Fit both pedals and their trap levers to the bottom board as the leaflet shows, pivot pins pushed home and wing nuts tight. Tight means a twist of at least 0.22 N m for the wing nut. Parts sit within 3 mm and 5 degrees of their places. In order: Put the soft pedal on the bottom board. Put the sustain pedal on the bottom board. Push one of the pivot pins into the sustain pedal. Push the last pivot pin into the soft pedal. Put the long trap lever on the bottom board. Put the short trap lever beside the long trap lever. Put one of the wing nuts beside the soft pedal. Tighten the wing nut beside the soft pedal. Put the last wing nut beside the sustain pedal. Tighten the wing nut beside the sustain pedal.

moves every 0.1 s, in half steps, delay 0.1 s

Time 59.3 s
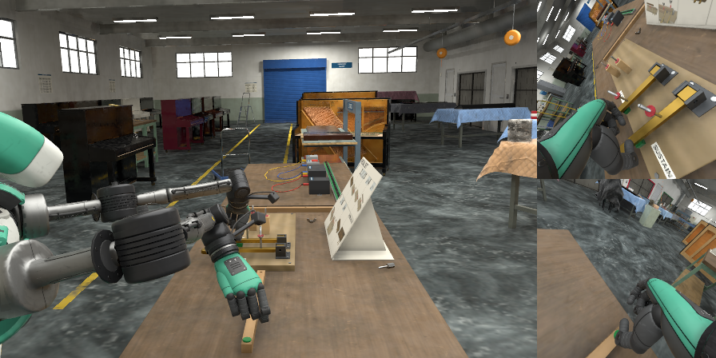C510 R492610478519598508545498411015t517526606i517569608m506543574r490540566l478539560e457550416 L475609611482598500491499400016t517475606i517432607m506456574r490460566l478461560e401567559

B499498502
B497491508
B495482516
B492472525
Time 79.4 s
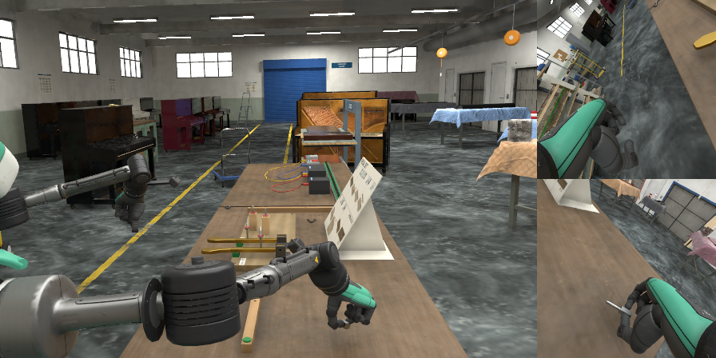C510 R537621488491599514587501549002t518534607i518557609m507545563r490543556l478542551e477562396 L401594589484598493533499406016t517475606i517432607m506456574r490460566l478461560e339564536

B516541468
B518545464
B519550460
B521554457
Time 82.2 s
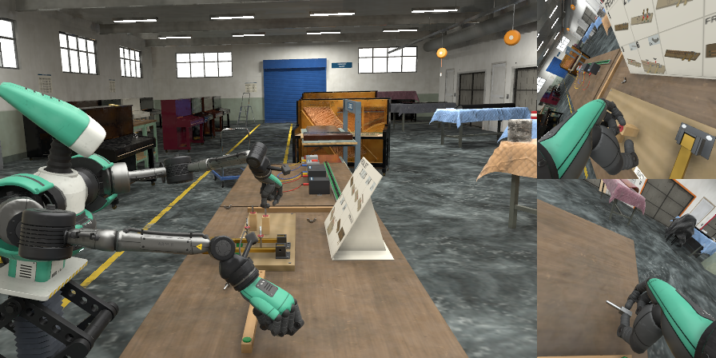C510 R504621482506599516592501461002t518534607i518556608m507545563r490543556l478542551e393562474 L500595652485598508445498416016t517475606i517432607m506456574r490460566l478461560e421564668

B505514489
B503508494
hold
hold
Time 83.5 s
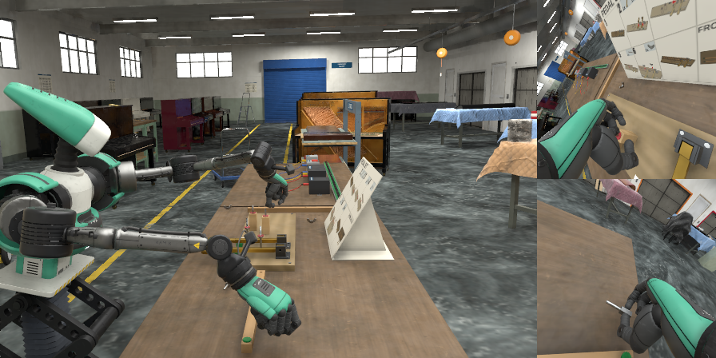C510 R503620483506599516591501459002t518534607i518556608m507545563r490543556l478542551e392562478 L504594651485598510442500419016t517475606i517432607m506456574r490460566l478461560e426563671

R503474574500490500500 L481484494515528494500
R505482599500490500500 L477490492518534490500
R506486613502490499500e524484520 L473498492521542488500
R504490624502488499500e527482525 L467510491521546485500
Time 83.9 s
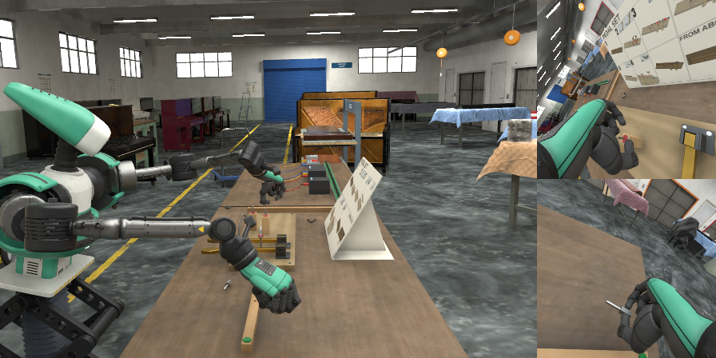C510 R503615494506599516593501464002t518534607i518556608m507545563r490543556l478542551e394560480 L501591651492597521430509430016t517475606i517432607m506456574r490460566l478461560e423563678

R502490628500488500500e531484530 L464518491520548483500
R500492629500490500500e538488537 L462526490519548482500
R502494628501490502500e539490541 L462530490517548479500
R504496629503488500500e540490547 L463530492516548477500
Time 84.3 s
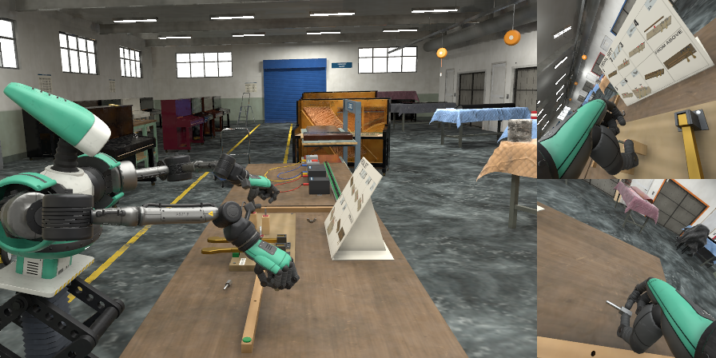C510 R504613523504599517596501472002t518534607i518556608m507545563r490543556l478542551e400556486 L494594649515592536412529463016t517475606i517432607m506456574r490460566l478461560e415566692

R507500629502488499500e547494557 L463534496514546478500
R509498628502490499500e546496563 L467530498510542479500
R506500625500490500500e544498567 L472530498506536481500
R505500626500488500500e539498570 L479526498503530483500
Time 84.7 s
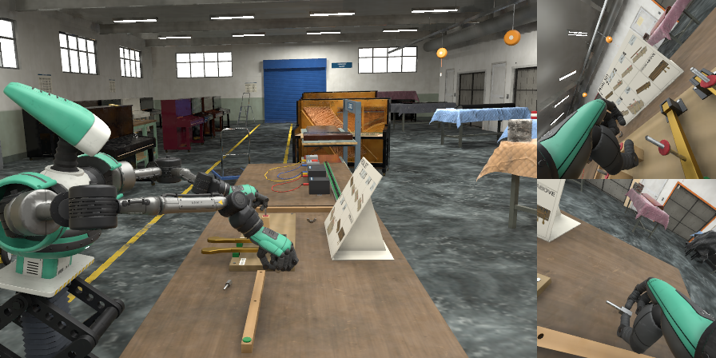C510 R505612547503598518598501479002t518534607i518556608m507545563r490543556l478542551e409555498 L489599648539584537411544494016t517475606i517432607m506456574r490460566l478461560e403570704

R504502624502488499500e536500572 L484524499502524486500
R504504617502490499500 L490518500502518489500
R503510603502490499500 L493516500503514493500
R505516587502492499500 L497508500500508497500
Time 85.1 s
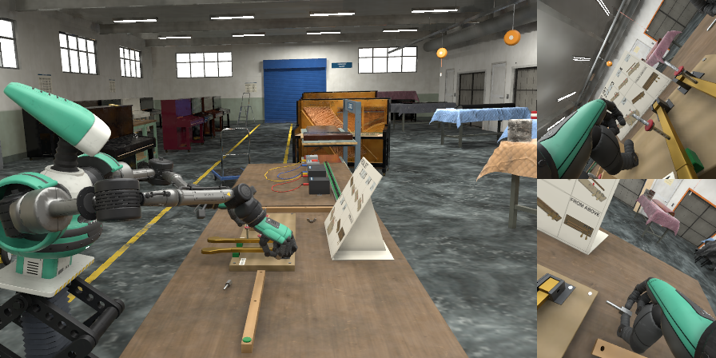C510 R506613576501598518599501487002t518534607i518556608m507545563r490543556l478542551e417555513 L485605647557577529418555514016t517475606i517432607m506456574r490460566l478461560e394572711

R504522568500492500500 L500502500
R505524545500494500500
R503524525500496497500
R501516512500498497500
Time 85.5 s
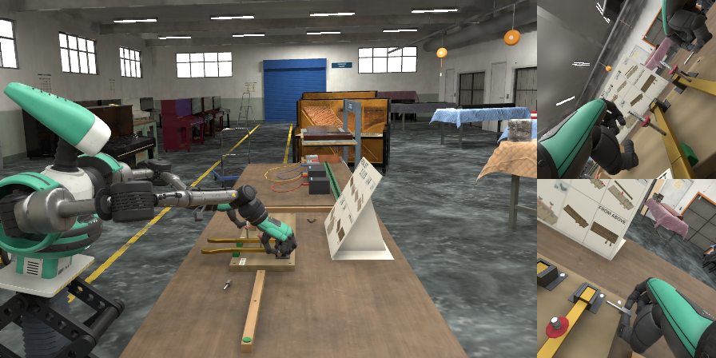C510 R507617590500598518600502493002t518534607i518556608m507545563r490543556l478542551e421559524 L485606647558576527419556517016t517475606i517432607m506456574r490460566l478461560e393572711

R498506504
hold
hold
hold
hold
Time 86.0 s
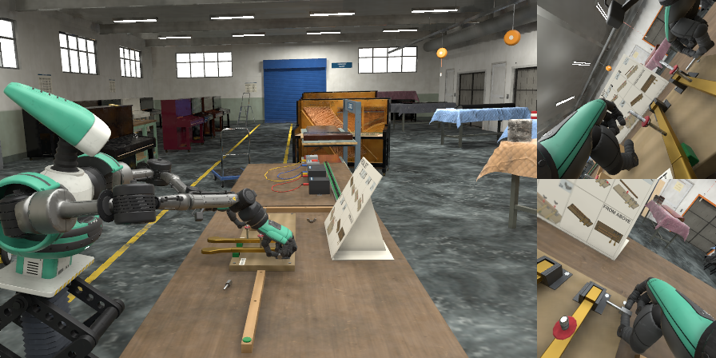C510 R507620593500598519600501494002t518534607i518556608m507545563r490543556l478542551e421560525 L485606647558577527419556517016t517475606i517432607m506456574r490460566l478461560e393572712

R498498504503496500500
R499496508504494499500
R497496509504494499500e499496498
R498498511504496499500
R499498513
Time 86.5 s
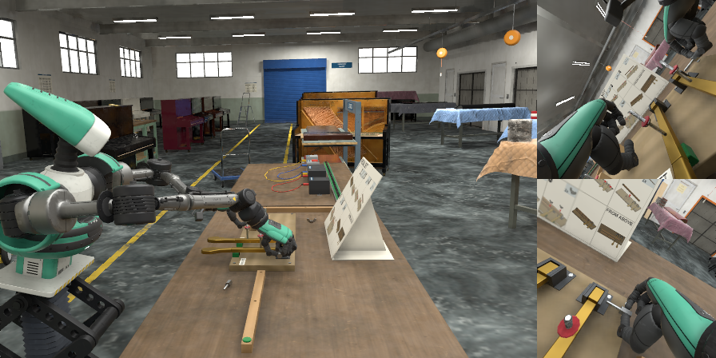C510 R507619594500598521600501497002t518534607i518556608m507545563r490543556l478542551e421560524 L485606647558577527419556517016t517475606i517432607m506456574r490460566l478461560e393572711

R499500513
R501500512
R501500512
R501498512
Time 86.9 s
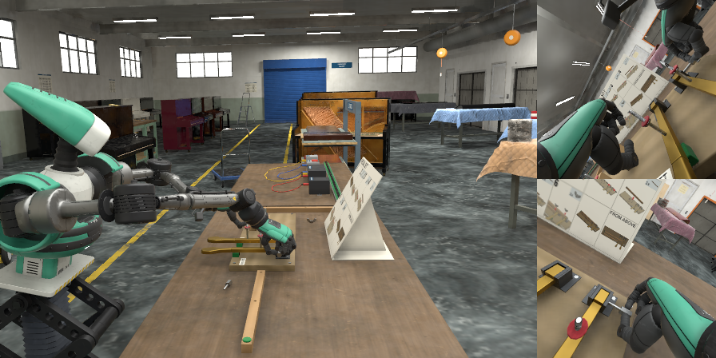C510 R507619597500598522600501498002t518534607i518556608m507545563r490543556l478542551e421560526 L485606647558577527419556517016t517475606i517432607m506456574r490460566l478461560e393572711

R498498511
R498500511
R501500512
R501498512
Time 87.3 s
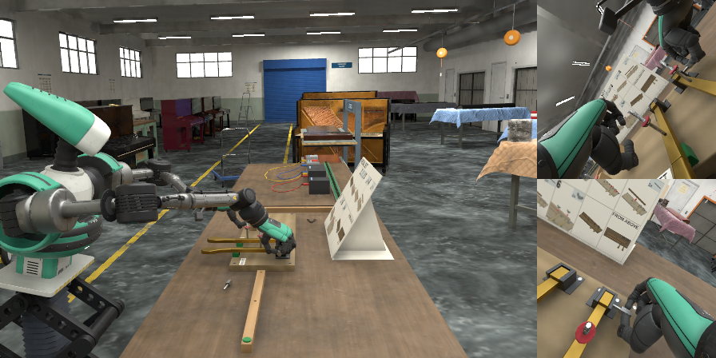C510 R507619599500598522600500498002t518534607i518557608m507545563r490543556l478542551e422561528 L485606647558577527419556517016t517475606i517432607m506456574r490460566l478461560e393572711

R501498512
R501498512
R501498512
R498498511
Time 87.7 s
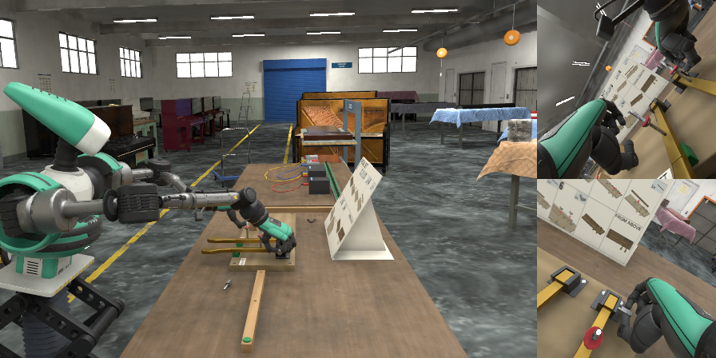C510 R507619602500598522600501498002t518534607i518557608m507545563r490543556l478542551e422561530 L485606647558577527419556517016t517475606i517432607m506456574r490460566l478461560e393572711

R498500511
hold
R499498506
hold
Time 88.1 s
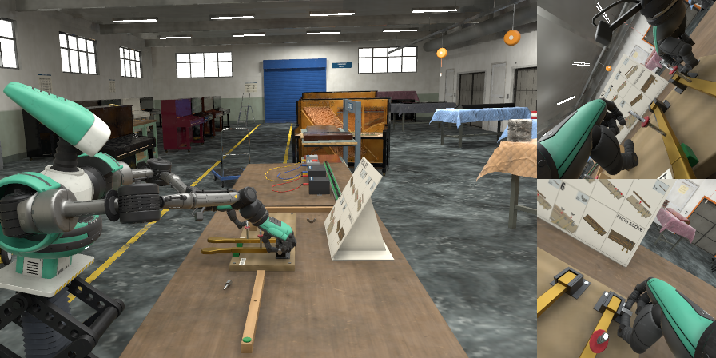C510 R507619603500598522600500498002t517534607i518557608m507545563r490543556l478542551e422561532 L485606647558576527419556517016t517475606i517432607m506456574r490460566l478461560e393572711

hold
R498498501t501507497i502492494 L498496501t500499500
R499498498500502500500t501502499i501497498 L498490501
Rt501499500i500501500 L498486501
R499496498t500498500i499501500 L497486500
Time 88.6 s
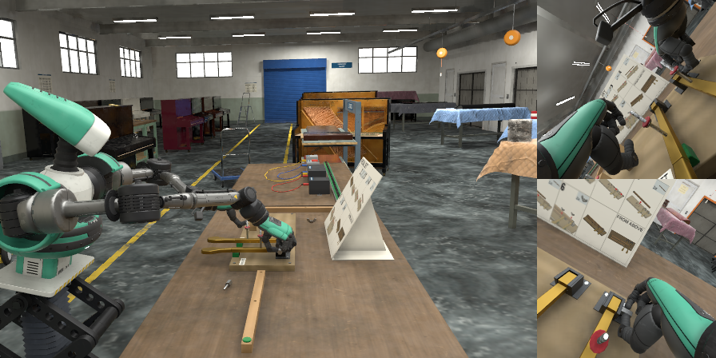C510 R507619603500598522600500498002t517534607i519557608m507545563r490543556l478542551e422561532 L485605647558577527419556517015t517474606i517432607m506456574r490460566l478461560e393572712

R499488498t500498501i499502500 L498482497498500501500
R499478496t500497500i500503500 L499478496
R500462493t500494501i499508500m500499502r500499502l500499501 L499476496500502503500
R498452490t500495499i499508499m500499506l500498503e496472491 L498474494498502504500
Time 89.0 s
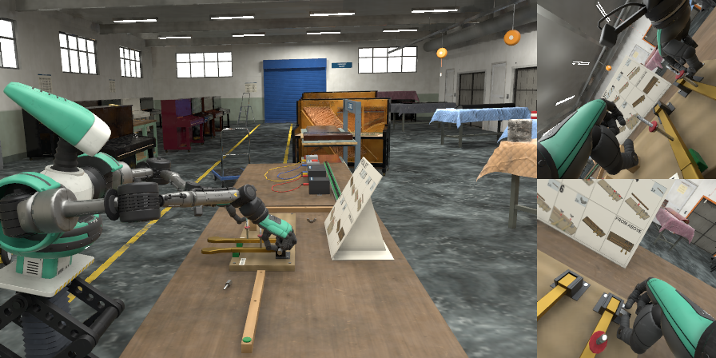C510 R507617603500598522600500497005t517532607i518559608m507545563r490543556l478542551e422560531 L484602647558577527419556517015t517474606i517432607m506456574r490460566l478461560e393571712

R490444475r500498506l501498506 L499470491
R477446457m500500506r500500504l500499504 L498468487497500502500
R466456431m500500506r500499503 L497468482496502505500
R457470410501502502500r500500502l500500502e467476401 L497466478496502508500
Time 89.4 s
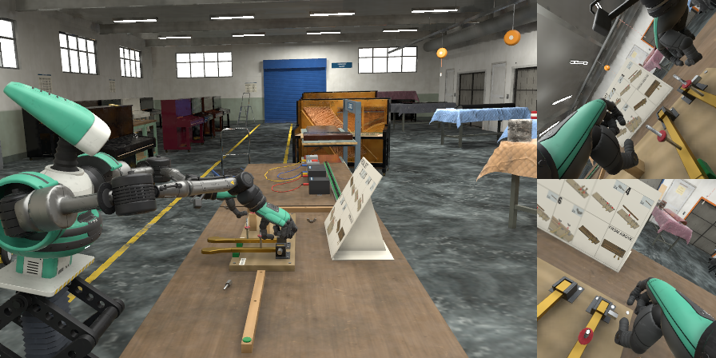C510 R506608599500598522600500497014t517527607i517567608m507544568r490541561l479540555e420554525 L484597646557578525418554517015t517474606i517432607m506456574r490460566l478461560e393569711

R450480393r500500502e457478393 L494468470496502508500e519482489
R444488388r500500502e445484390 L492472464494502509500
R442492385498500501500r500500502l500500501 L491476460492502510500
R440496386 L491482455492504510500
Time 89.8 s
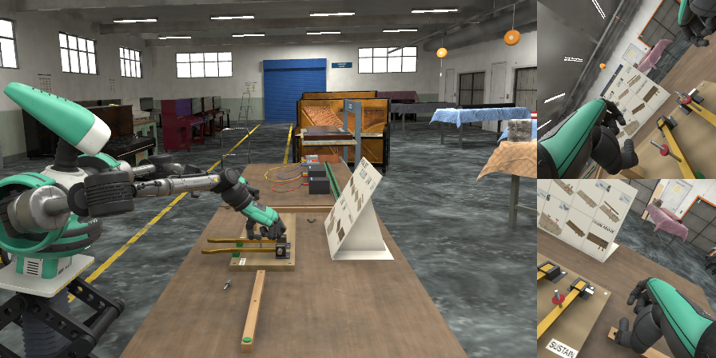C510 R495602577501597523600500496014t517527606i517567608m507544573r490541564l478540558e412550504 L483590639552583521415550516015t517474606i517432607m506456574r490460566l478461560e397566709

R442502385m499500501 L489490449492504510500
R444502385r500499501l501499501e421514414 L490494444492504513500
R444502388500500503500e416514425 L490500441492504513500
R445500392e413518431 L489504439492504513500
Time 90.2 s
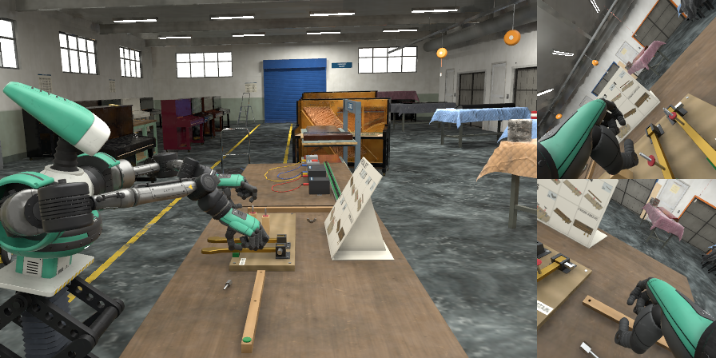C510 R483601553501598522600500496014t517527606i517567608m506544574r490541565l478540559e396552484 L481588629546588515411544515015t517474606i517432607m506456574r490460566l478461560e404564704

R449494399 L488508438492504513500
R454498406501502502500 L487518436490504514500
R461496420 L489522435490504514500e535500459
R469496434 L489526432490504514500e534498457
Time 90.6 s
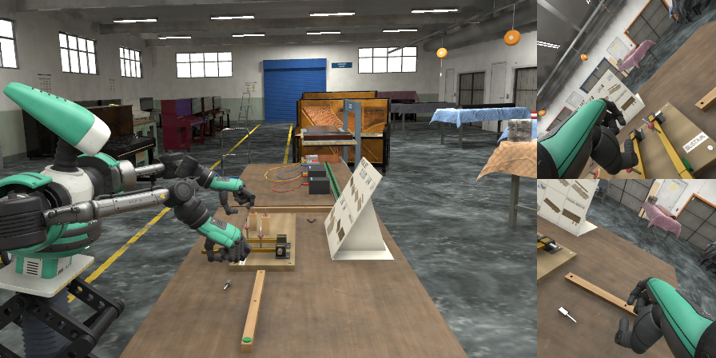C510 R474601535501597522600500495014t517527606i517567608m506544574r490540566l479539559e378557471 L479589617538592509408537516015t517474606i517432607m506456574r490460566l478461560e411564696

R476496451498500501500 L490530429491504516500
R483498465 L491534428490504517500
R492498481 L490536426490504517500
L489538425490504517500
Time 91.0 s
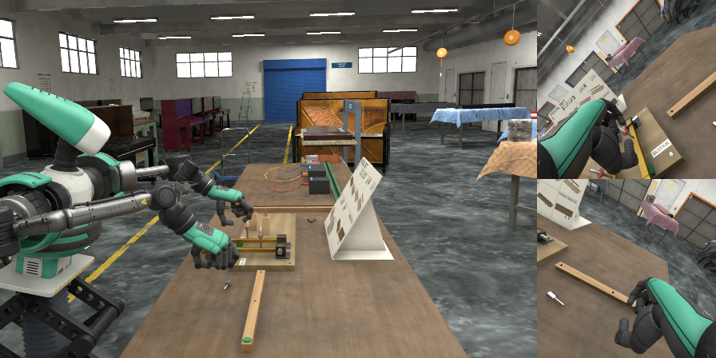C510 R467600521501598522600500494014t517527606i517567608m506544574r490540566l479539559e369560467 L476596600527596501405526516015t517474606i517432607m506456574r490460566l478461560e419565687

L487542421490504517500
L488546420490506517500e524518444
L487550419488506518500e522520444
L486550420489506520500e517524444
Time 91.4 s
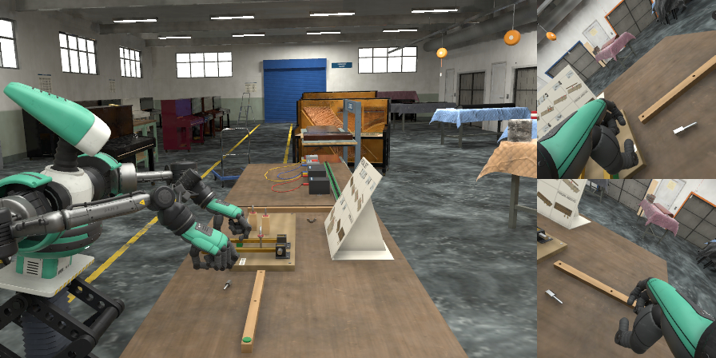C510 R467600520501598522600501494014t517527606i517567608m506544574r490540566l479539559e368560467 L473605584514599494403515518015t517474606i517432607m506456574r490460566l478461560e425569675

L485550430489506520500e513528449
L489544446490504517500e508526463
R498500501 L496540466492502513500e504524478
L499530481494502509500
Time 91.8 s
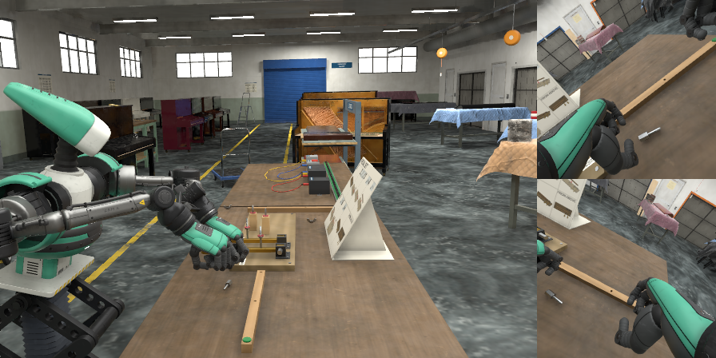C510 R467600520501598522600501494014t517527606i517567608m506544574r490540566l479539559e368560467 L470616569500599486402503521015t517474606i517432607m506456574r490460566l478461560e428575664

L500518493
hold
hold
hold
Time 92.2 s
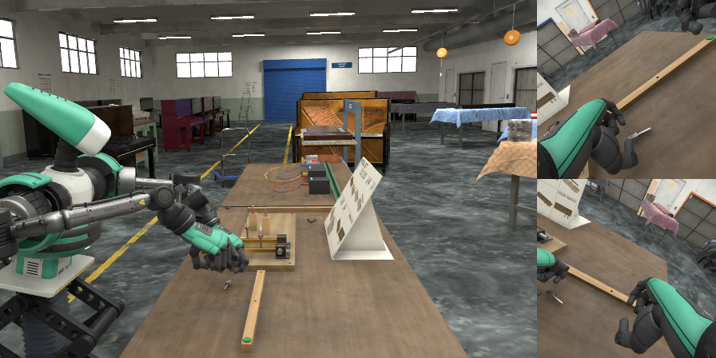C510 R467600521501598522600501494014t517527606i517567608m506544574r490540566l479539559e368560467 L470620566496599484402499522015t517474606i517432607m506456574r490460566l478461560e428577663

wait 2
L500506500
L502514499500502500500
L502522499
L502526499
